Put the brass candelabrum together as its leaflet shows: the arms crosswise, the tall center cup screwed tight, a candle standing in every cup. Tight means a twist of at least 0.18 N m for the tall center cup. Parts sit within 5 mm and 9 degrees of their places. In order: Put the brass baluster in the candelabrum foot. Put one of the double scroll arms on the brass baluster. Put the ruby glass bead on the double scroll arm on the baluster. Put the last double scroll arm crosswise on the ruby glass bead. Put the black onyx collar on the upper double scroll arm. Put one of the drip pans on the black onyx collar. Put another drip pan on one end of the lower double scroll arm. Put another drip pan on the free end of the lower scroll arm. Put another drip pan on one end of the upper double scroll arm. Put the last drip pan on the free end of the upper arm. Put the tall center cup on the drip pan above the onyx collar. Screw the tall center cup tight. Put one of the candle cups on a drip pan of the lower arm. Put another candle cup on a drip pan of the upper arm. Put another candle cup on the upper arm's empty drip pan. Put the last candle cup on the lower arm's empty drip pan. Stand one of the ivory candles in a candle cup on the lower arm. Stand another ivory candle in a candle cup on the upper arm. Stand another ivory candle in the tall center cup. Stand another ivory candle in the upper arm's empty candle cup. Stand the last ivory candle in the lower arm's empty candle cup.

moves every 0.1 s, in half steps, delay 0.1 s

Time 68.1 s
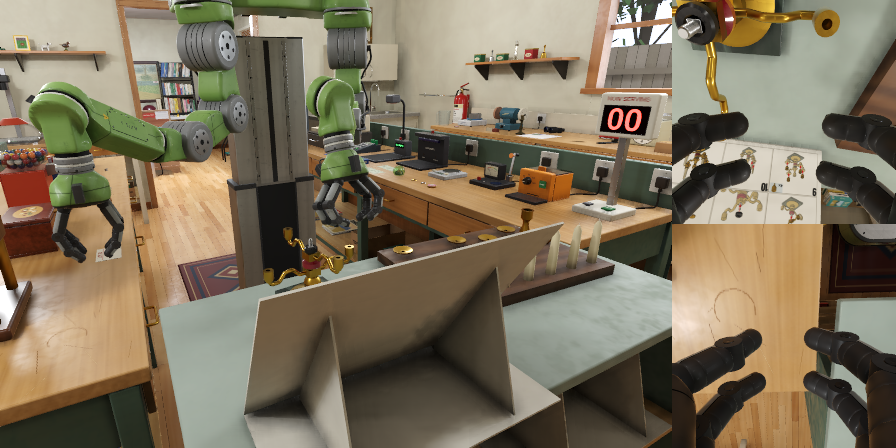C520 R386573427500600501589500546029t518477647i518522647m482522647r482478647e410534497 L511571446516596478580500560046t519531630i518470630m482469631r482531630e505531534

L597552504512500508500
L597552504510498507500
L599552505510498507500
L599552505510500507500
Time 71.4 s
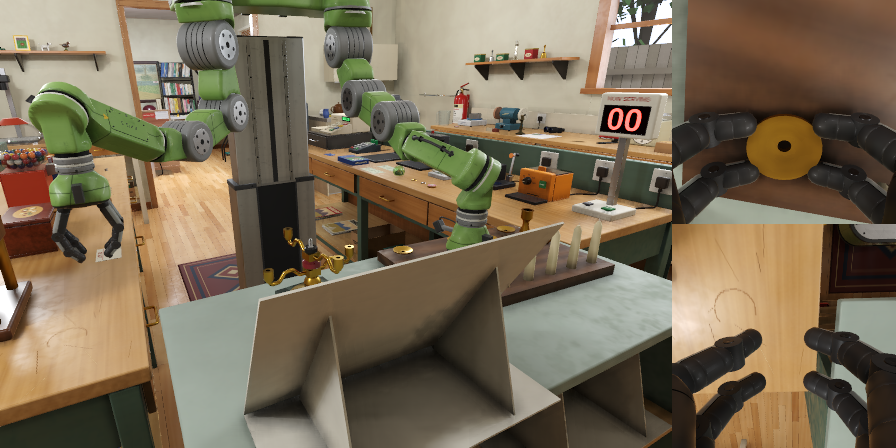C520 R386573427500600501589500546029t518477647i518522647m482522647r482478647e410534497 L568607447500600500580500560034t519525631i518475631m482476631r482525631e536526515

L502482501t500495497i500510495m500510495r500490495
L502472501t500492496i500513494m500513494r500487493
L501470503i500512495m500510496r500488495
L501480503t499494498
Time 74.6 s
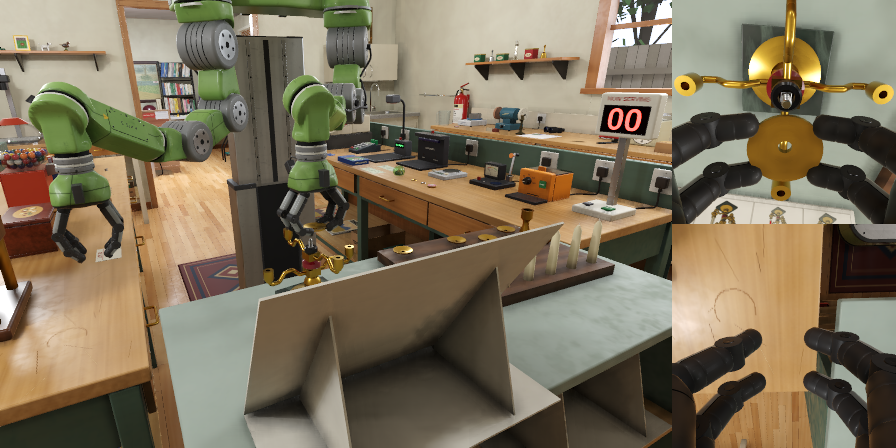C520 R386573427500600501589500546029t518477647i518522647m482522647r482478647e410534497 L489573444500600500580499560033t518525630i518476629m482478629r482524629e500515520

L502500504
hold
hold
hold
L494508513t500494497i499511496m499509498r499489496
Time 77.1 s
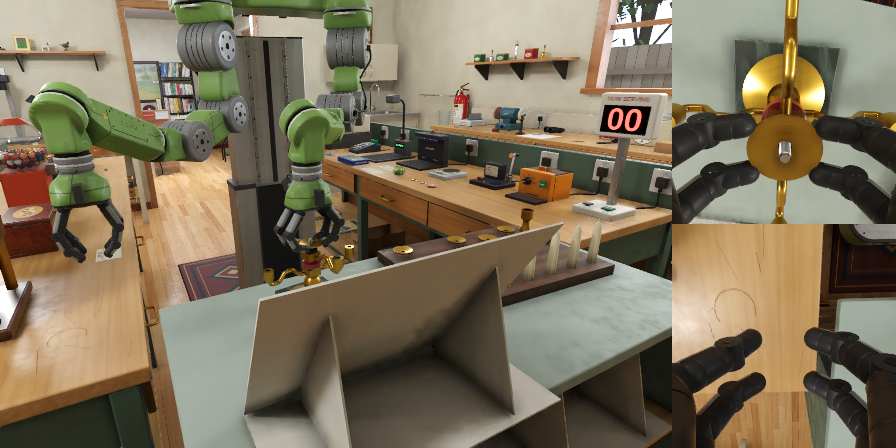C520 R386573428500600501589500546029t518477647i518522647m482522647r482478647e410534497 L486583449500600501580499560037t518527630i518474630m482476630r482526630e500522524

Lt500506501i500493500m500492500r500507500
Lt500504501i500495501m500494501r500505501
Lt500500501
Li500500501
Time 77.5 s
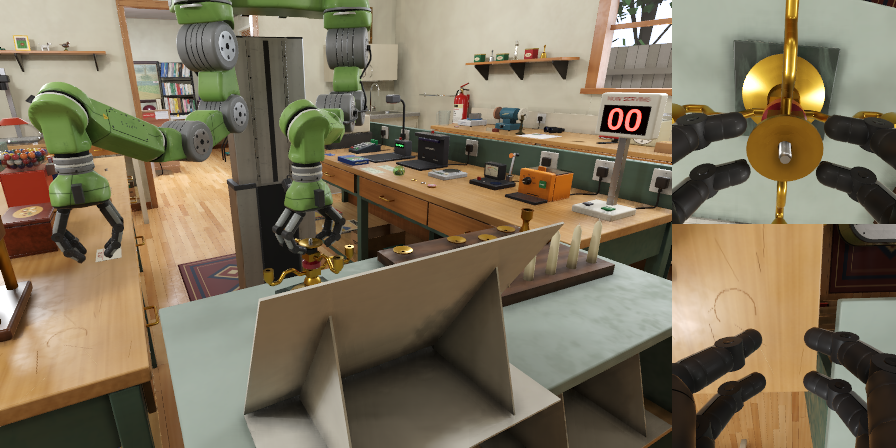C520 R386573427500600501589500546029t518477647i518522647m482522647r482478647e410534497 L486583449500600501580499560049t518533630i518468630m482468630r482532630e500522524

Li500501500
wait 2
L502474504
L509448508m500501500r500499500
L531434519500496500500t500498500i500504499m500505499r500495499
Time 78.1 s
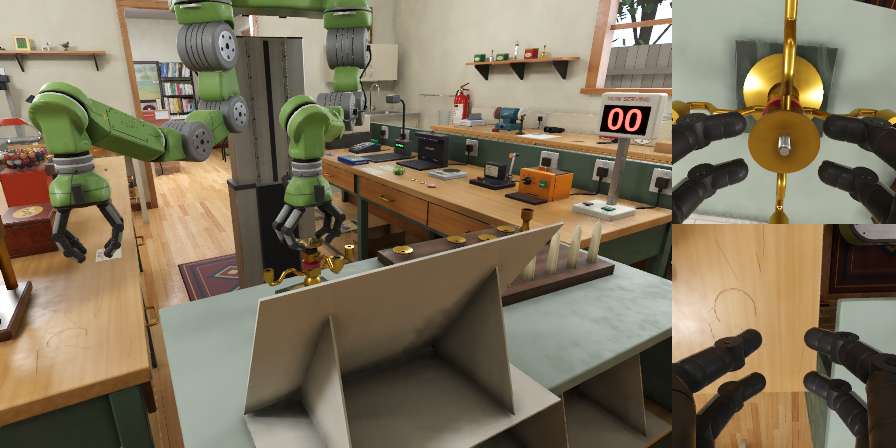C520 R386573427500600501589500546029t518477647i518522647m482522647r482478647e410534497 L486579449500600500580499560048t518532631i518468631m482467631r482532631e500521524

L554438530500494500500t500499500i500501500m500501500r500499500
L579466544500490500500t500497499i500505498m500505498r500495498
L596502554503488499500t501500500i500499500m500499500r500501500
L601524558503488499500
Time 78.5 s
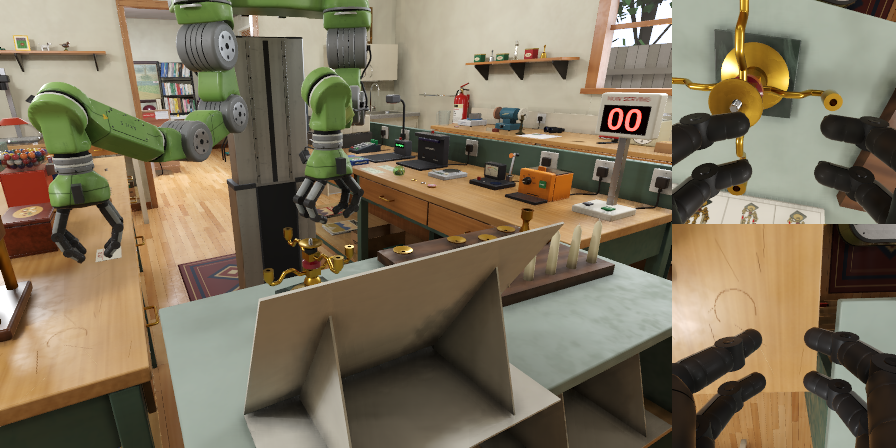C520 R386573427500600501589499546029t518477647i518522647m482522647r482478647e410534497 L499569456500600500576500565042t518530630i518471630m482471630r482529630e504517531

L600528556500488500500t500501500
L598532558501488498500
L597532557501490498500
L596532559501490498500
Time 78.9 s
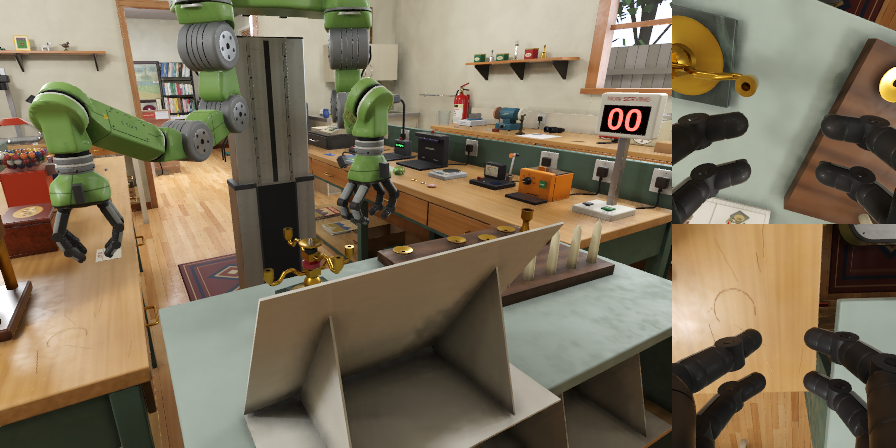C520 R386573428500600501589500546029t518477647i518522647m482522647r482478647e410534497 L520575467500600500571500571045t518531630i518469630m482469630r482530630e511521542

L597530560501488498500
L599532561501488498500
L600534559500488500500
L598536558500488500500
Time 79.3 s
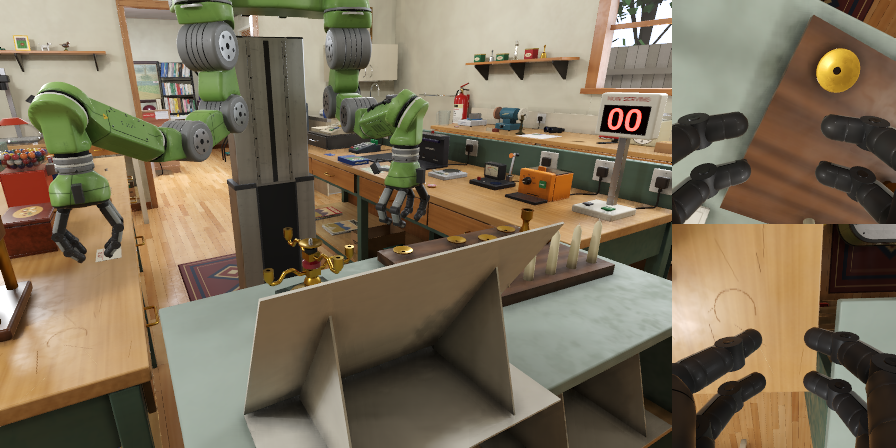C520 R386573428500600501589499546029t518477647i518522647m482522647r482478647e410534497 L541581479500600500565500576045t518531630i518469630m482469630r482530630e516525551

L598534558501488498500
L598532558501488498500
L597532557499488497500
L597530557499488497500
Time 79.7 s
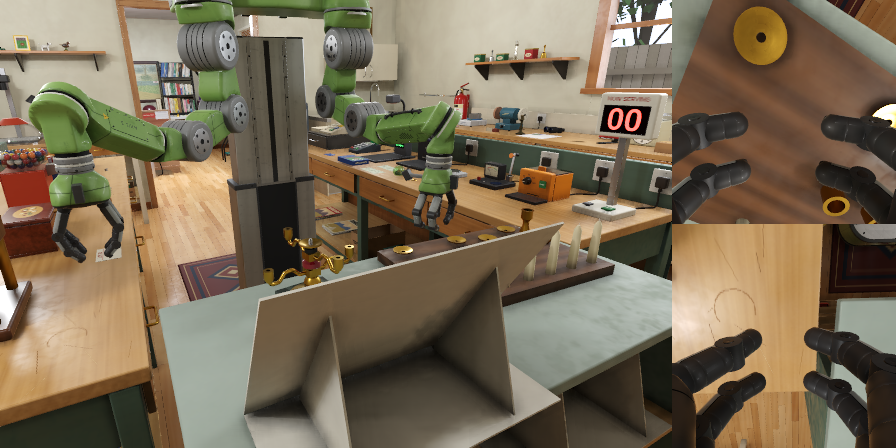C520 R386573428500600501589500546029t518477647i518522647m482522647r482478647e410534497 L562588491499600500557500582045t518531630i518469630m482469630r482530630e520529555

L598530558501488498500
L598530558501488498500
L598530555499488497500
L597530552499488497500
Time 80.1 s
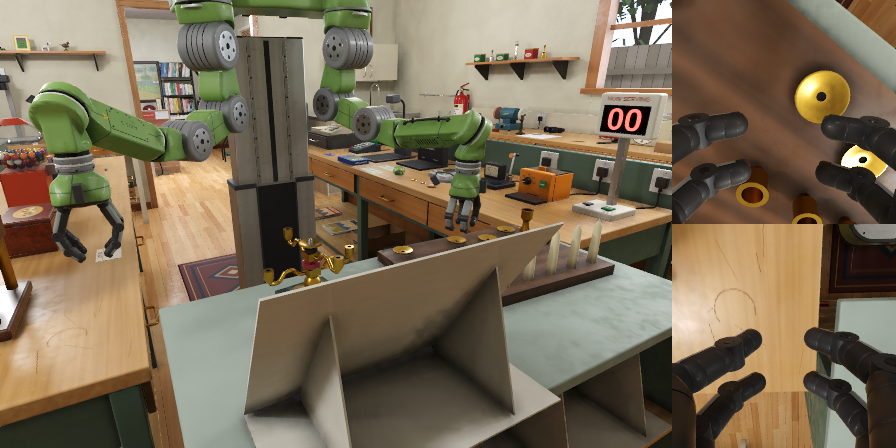C520 R386573428500600501589500546029t518477647i518522647m482522647r482478647e410534497 L582594503499600500550500587045t518531630i518469630m482469630r482530630e526532556

L595528553499488497500
L577522543499492497500
L553516529499494497500
L527508516
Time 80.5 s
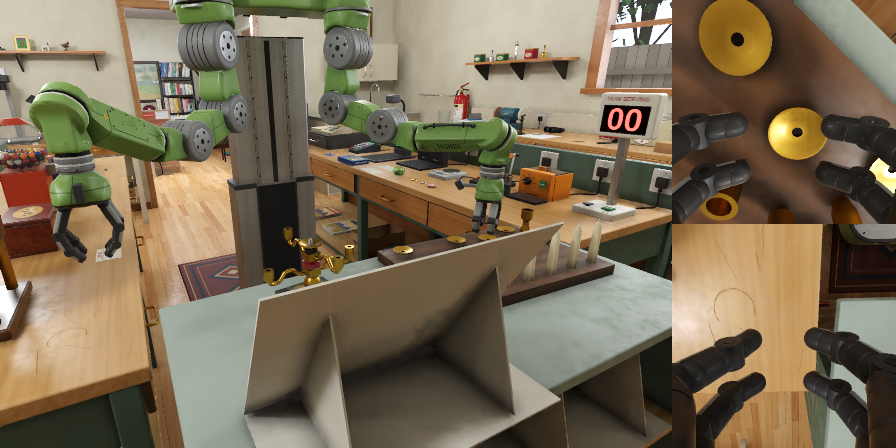C520 R386573428500600501589500546029t518477647i518522647m482522647r482478647e410534497 L600599512499600500544501590045t518531630i518469630m482469630r482530630e536533555

hold
hold
hold
hold
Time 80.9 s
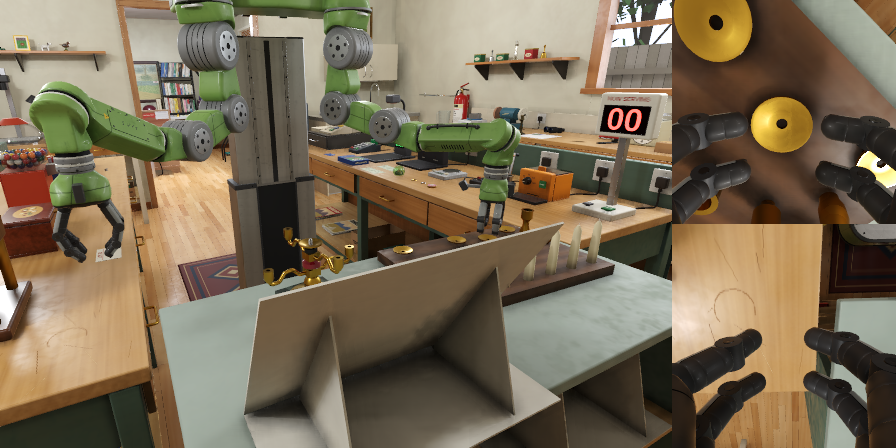C520 R386573428500600501589500546029t518477647i518522647m482522647r482478647e410534497 L602600514500600500543500590045t518531630i518469630m482469630r482530630e538533555

hold
L500504500
hold
hold
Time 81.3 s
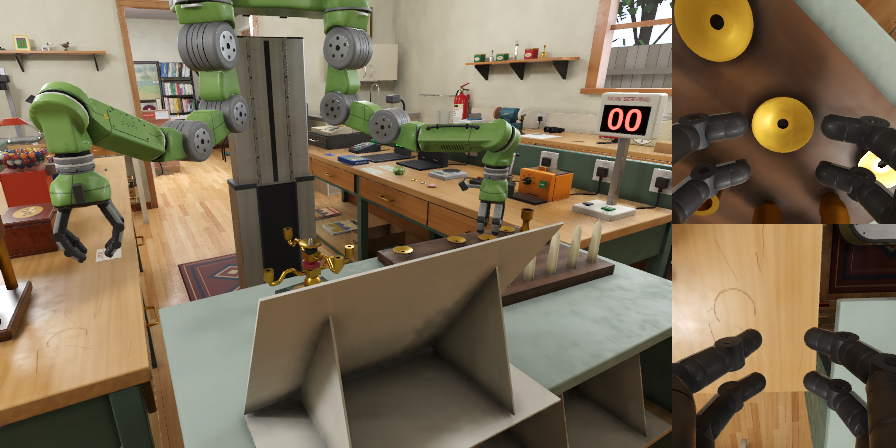C520 R386573428500600501589500546029t518477647i518522647m482522647r482478647e410534497 L602600513500600500543500590045t518531630i518469630m482469630r482530630e538533555

hold
L496516502e501492498
L496532502
L496538502
L498534503
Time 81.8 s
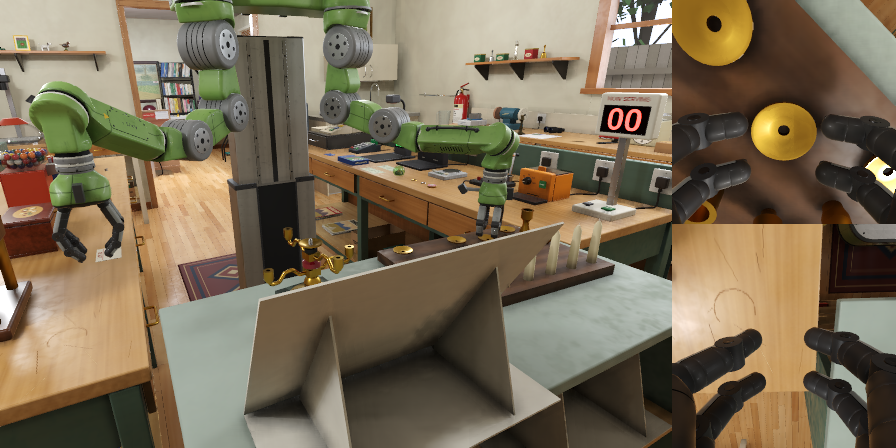C520 R386573428500600501589500546029t518477647i518522647m482522647r482478647e410533497 L602603513500600500543500590045t518531630i518469630m482469630r482530630e538533555

L498520503
hold
hold
Lt500496500i500502500m500502500r500498500
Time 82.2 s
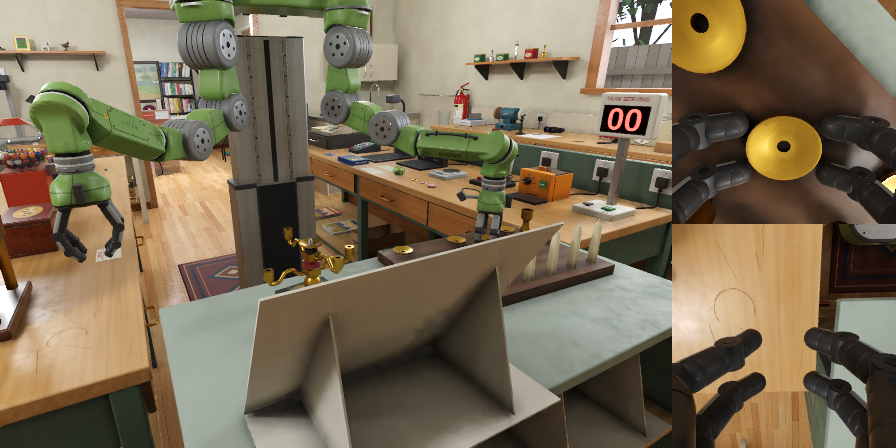C520 R386573428500600501589500546029t518477647i518522647m482522647r482478647e410533497 L602607514500600500543500590045t518531630i518469630m482470630r482530630e538535555

Lt500494500i500508500m500508500r500492500
Lt500494500i500511500m500511500r500489500
Li500505500m500505500r500496500
Lt500502500i500499500m500501500
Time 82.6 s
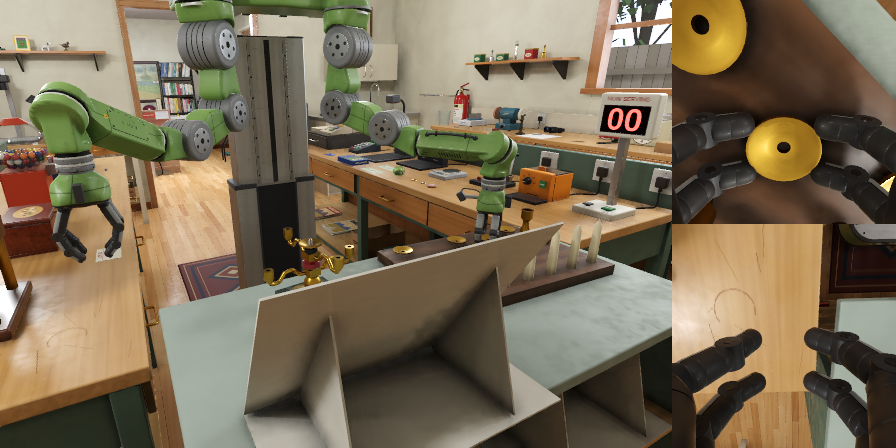C520 R386573428500600501589500546029t518477647i518522647m482522647r482478647e410533497 L601607514500600500543500590035t518526630i518475630m482475630r482525630e537535555

L499494502t500499499i500504498m500504498r500495498
L499482502t500495498i500509496m500509496r500490496
L501470503t500493497i500512495m500512495r500487495
L501468503
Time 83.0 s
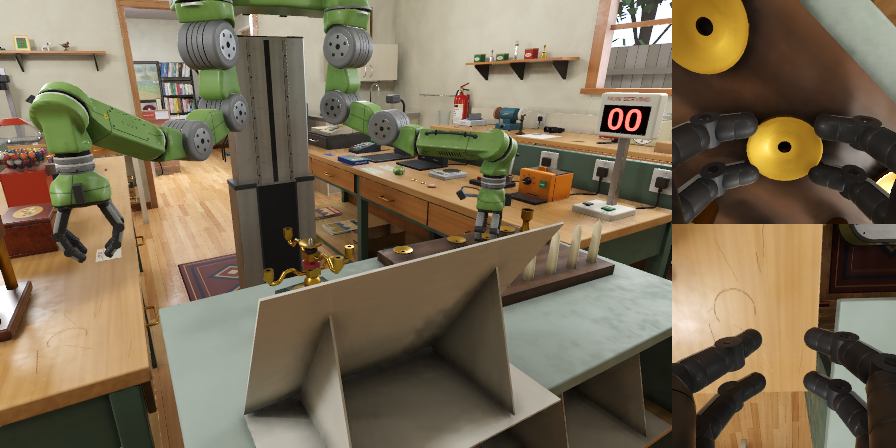C520 R386573428500600501589500546029t518477647i518522647m482522647r482478647e410533497 L601605514500600500543500590033t518525630i518476630m482476630r482525630e537534555

L501480503r500488495
L499494502
hold
hold
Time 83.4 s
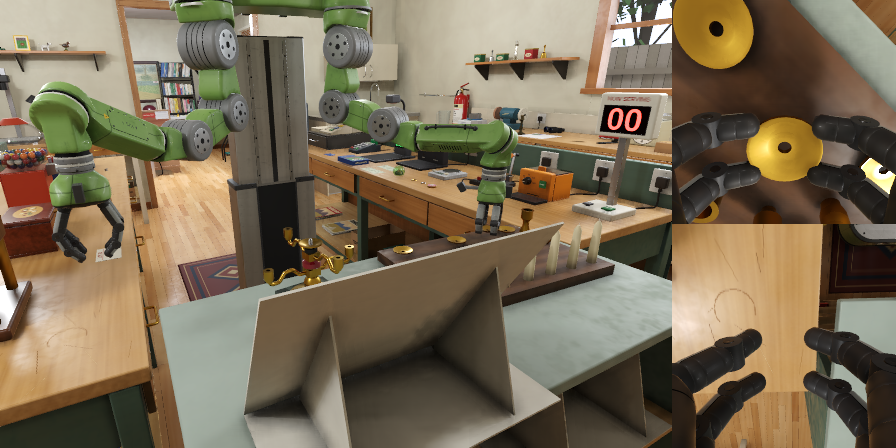C520 R386573428500600501589500546029t518477647i518522647m482522647r482478647e410533497 L601601514500600500543500590032t518525630i518477629m482477630r482524630e537533556

L481494489
L457486475
L431476462500498500500
L414470453
